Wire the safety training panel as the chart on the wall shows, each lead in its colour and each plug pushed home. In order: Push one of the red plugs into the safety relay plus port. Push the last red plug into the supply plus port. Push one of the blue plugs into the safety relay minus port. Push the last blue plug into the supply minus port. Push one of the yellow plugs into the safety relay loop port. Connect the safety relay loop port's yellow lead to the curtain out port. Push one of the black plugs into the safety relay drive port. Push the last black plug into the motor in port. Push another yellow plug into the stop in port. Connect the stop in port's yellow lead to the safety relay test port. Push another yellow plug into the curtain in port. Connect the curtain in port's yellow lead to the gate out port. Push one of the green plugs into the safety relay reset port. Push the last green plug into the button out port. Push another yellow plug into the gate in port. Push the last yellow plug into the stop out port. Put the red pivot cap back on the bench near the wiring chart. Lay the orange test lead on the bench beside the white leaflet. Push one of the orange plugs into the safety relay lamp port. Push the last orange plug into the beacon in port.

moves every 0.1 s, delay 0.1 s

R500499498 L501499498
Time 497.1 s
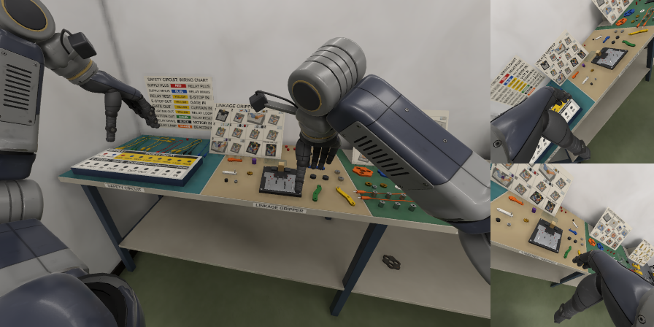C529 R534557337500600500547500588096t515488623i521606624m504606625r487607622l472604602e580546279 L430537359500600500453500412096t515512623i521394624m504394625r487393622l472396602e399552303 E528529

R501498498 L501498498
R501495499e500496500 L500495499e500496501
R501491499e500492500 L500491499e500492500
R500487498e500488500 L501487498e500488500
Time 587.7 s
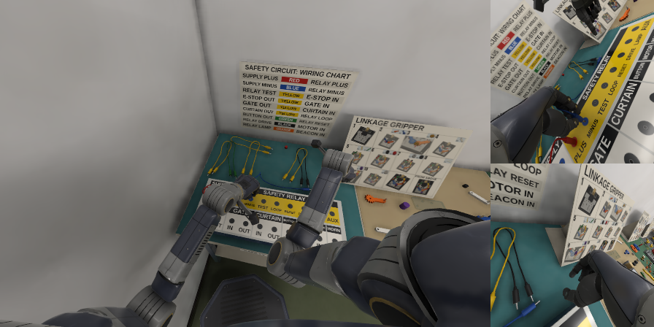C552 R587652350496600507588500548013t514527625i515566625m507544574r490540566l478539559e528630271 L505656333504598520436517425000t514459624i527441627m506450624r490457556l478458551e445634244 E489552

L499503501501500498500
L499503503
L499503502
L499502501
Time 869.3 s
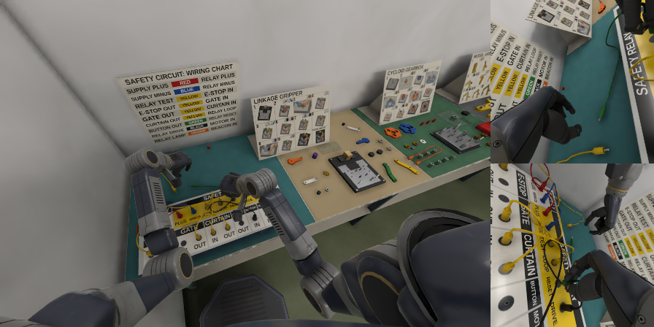C552 R488656333509597521410499543002t515539624i524553625m507559627r490543556l478542551e550635256 L435652358480597514441500419013t515473624i515434625m506456574r490460566l479461560e454627264 E489552

R500503498
R500503501501500500500
R500503504
R500503503
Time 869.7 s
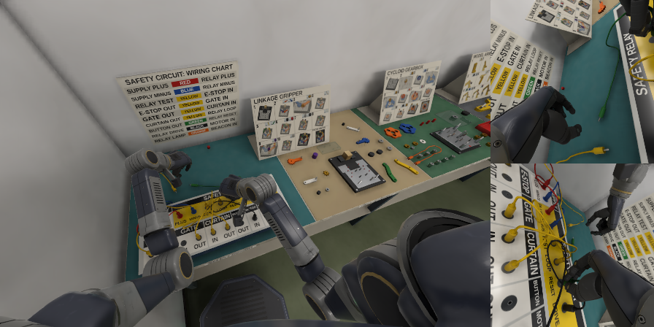C552 R488657333509597524410498543002t515539624i524553625m507559627r490543556l478542551e550635254 L435652358480597515441500419013t515473624i515434625m506456574r490460566l479461560e454627265 E489552

R500502501t501512496m499489495
R500503499t502513496
R501504498t502515495i499495498m499488494
R501504498t502516494i498495498m499487494
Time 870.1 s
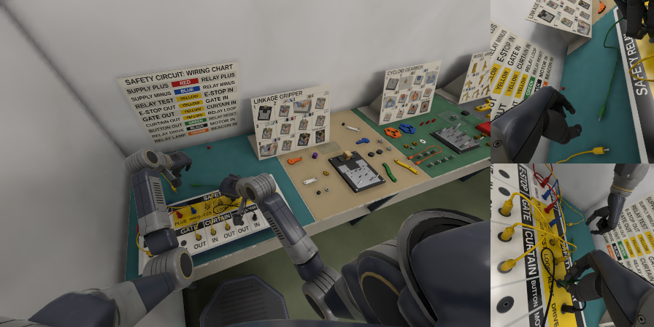C552 R488658334509597525410498543002t515539624i524553625m506559627r490543556l478542551e550635255 L435652358480597515441500419013t515473624i515434625m506456574r490460566l479461560e454627265 E489552

Rt502517493i498493497m499488494
hold
hold
R501504498 L500499500499495495500
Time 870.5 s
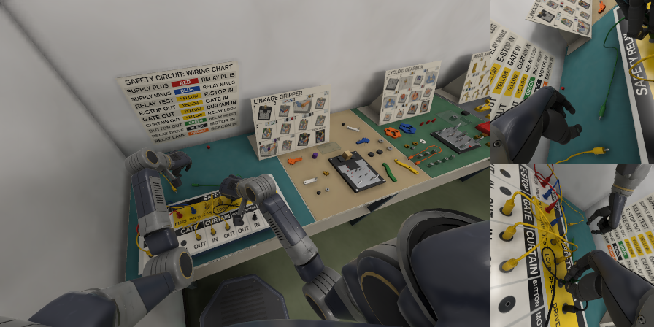C552 R488659334509597525410498543001t515540624i524552624m506559627r490543556l478542551e550635254 L435652358480597515441500419013t515473624i515434625m506456574r490460566l479461560e454627265 E489552

R501506498t501515495i498495498m500489495 L500499500497489491500
R501508498 L501503499496487491500
R501508499t501513495 L503508499496488491500
R501508498t502513495 L504512498496488490500
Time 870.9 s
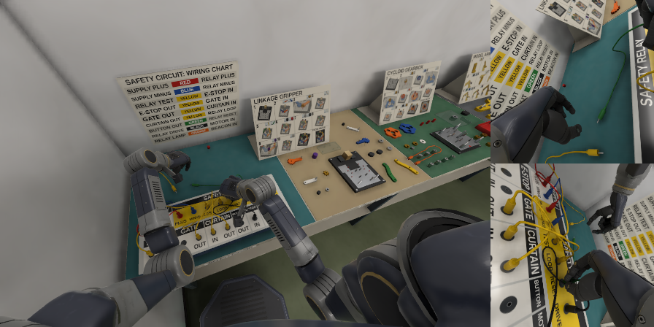C552 R488660334509596525410497543001t515540624i524552624m505560627r490543556l478542551e551635253 L436653358488599509452502412013t515473624i515434625m506456574r490460566l479461560e455627266 E489552

Ri499496499m500489496 L504514499496487490500
R501503500t501508497i499499499m500492496r500499502l500499501 L504517499496488490500
R501499500t501499500i500505501m501498498r500498506l501499503 L504518499496488491500
R501493501t500493501i500509501m501501499r500498509l501498507 L504518498496489492500e505501498
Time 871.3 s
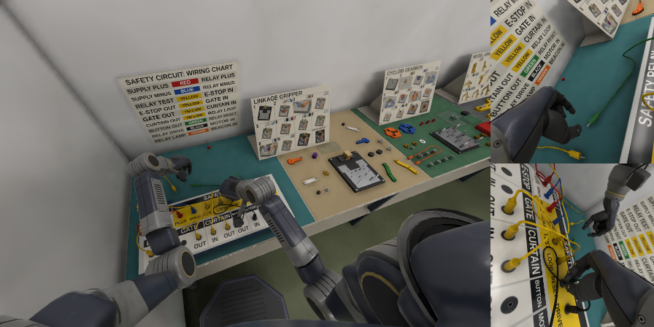C552 R488660334509596525410497543001t515540624i524552624m505560627r490543556l478541551e551635253 L438660358503600501470502405013t515473624i515434625m506456574r490460566l479461560e456627265 E489552

R501489501t501500500i500502501m501496499r500499508l501498508 L503518498497491493500e505500498
R501490500t500507498i500496499m500494498r500500504l500499504 L503516498499495496500
R501496498t501510498i499493499m500494498r500500498l500501499 L501514498
R500501498t500505499i499496499m500498499l501501497 L500508498
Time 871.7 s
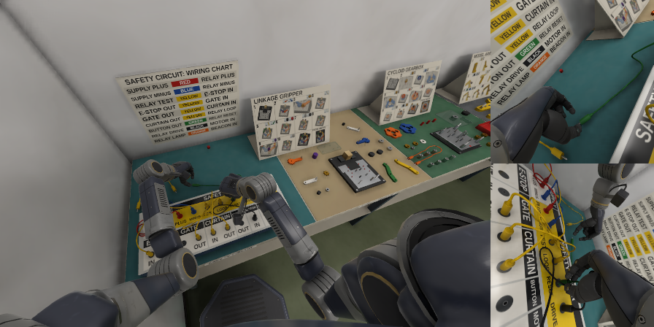C552 R488657334509597524410498543003t515538624i524556625m506557625r490541565l479539559e550635254 L440668357513599498483500401013t515473624i515434625m506456574r490460566l479461560e457627263 E489552

R500503498t500504499m500498499
R501507498t500505498i500497499r500500497l501501498
R502511498t500507498m500497499l500500498
R502514497t501508497i499496499r500500497l500500498
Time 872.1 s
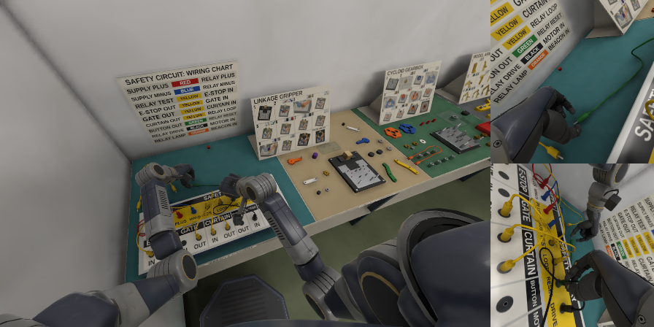C552 R488657334508596526410497543000t515541624i524553625m506556624r490541561l479540555e551635254 L440670357513599498483500401013t515473624i515434625m506456574r490460566l479461560e457628263 E489552

R502516496t501509497m500496499r500501497l500500498 L501500500
R502515497t501511496i499496498l500501498
R503517496m500496499r500501498l500501498
Rt501509497i499497499r500501498 L500500500
